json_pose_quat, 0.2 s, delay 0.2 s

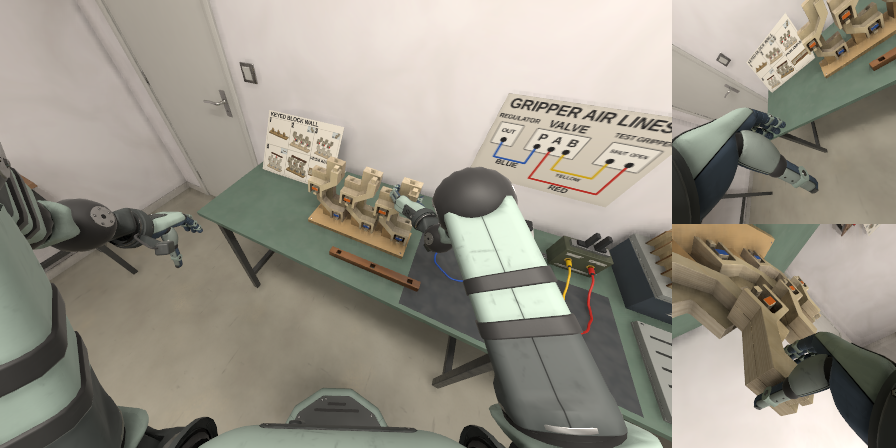R 672 -215 260, 92 -36 -13, 36 93 0, 64, tips 12 1 106, 17 78 107, 3 77 106, -11 78 103. L 420 334 329, 0 0 -100, -100 0 0, 79, tips 13 7 104, 17 -85 105, 3 -85 106, -11 -86 102. Base. Camera 134 2 727, 66 2 -75, 2 -100 0
{"right": {"position": [0.672, -0.215, 0.260], "rotation": [0.647, 0.139, 0.740, -0.121], "gripper": 0.064, "thumb": [0.012, 0.001, 0.106], "index": [0.017, 0.078, 0.107], "middle": [0.003, 0.077, 0.106], "ring": [-0.011, 0.078, 0.103]}, "left": {"position": [0.420, 0.334, 0.329], "rotation": [0.002, -0.708, 0.707, 0.000], "gripper": 0.079, "thumb": [0.013, 0.007, 0.104], "index": [0.017, -0.085, 0.105], "middle": [0.003, -0.085, 0.106], "ring": [-0.011, -0.086, 0.102]}, "base": [0.000, 0.000, 0.000]}

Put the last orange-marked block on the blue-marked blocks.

{"right": {"position": [0.663, -0.216, 0.261], "rotation": [0.647, 0.140, 0.739, -0.121], "gripper": 0.062, "thumb": [0.011, 0.003, 0.107], "index": [0.017, 0.077, 0.108], "ring": [-0.011, 0.079, 0.103]}, "left": {"position": [0.419, 0.334, 0.329], "thumb": [0.013, 0.007, 0.105]}}
